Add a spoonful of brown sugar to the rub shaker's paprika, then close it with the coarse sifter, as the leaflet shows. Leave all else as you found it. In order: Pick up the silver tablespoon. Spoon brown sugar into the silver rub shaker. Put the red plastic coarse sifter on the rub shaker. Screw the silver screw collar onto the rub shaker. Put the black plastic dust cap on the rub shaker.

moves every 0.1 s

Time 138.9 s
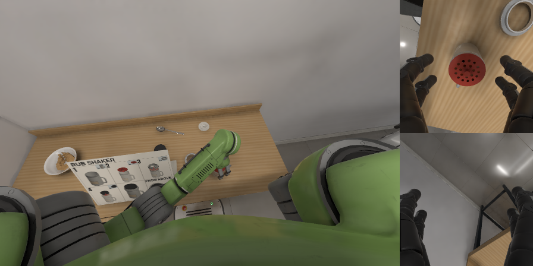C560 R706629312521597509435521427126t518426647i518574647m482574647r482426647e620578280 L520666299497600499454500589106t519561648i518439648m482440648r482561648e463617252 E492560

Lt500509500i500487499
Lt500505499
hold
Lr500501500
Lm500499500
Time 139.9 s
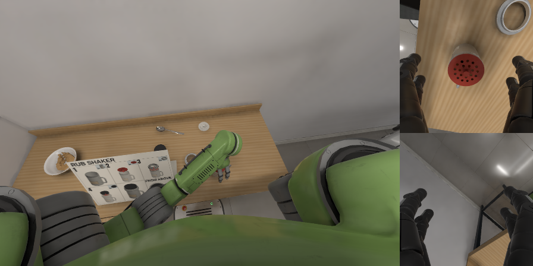C560 R706629312521597509435521427115t518433648i518564648m482564648r482436648e620578279 L519665299495600502459496591126t519574647i518426647m482426646r482574646e463617251 E492560

Rt500500498i500501498m500501498r500499498 L497497499506508505500
Rt500503499i500498499m500498499r500502499 L496498499507510506500
Rt500508502i500488502m500488502r500512502 L495498499508512507500
Rt500523502i500467501m500467501r500533501 L495497499509513507500
Rt500504501i500495501m500495501r500505501 L495497498509512508500
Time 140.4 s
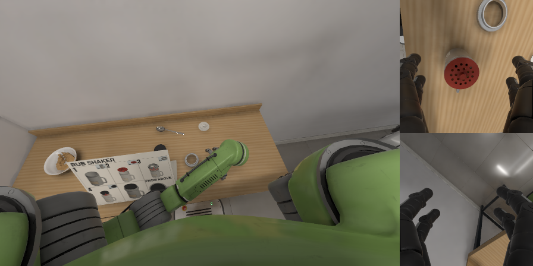C560 R706629312521597509435521427093t518443649i518552649m482552649r482448649e620578280 L517664299486598516476481595126t519574647i518426647m482426646r482574647e462616248 E492560

Rt500494498i500511498m500511498r500489498 L495497499509512507500
L495498499509512507500
L495498499509513507500
Ri500504499m500504499r500496499 L496498499509513508500
R498498500 L496498499509513508500
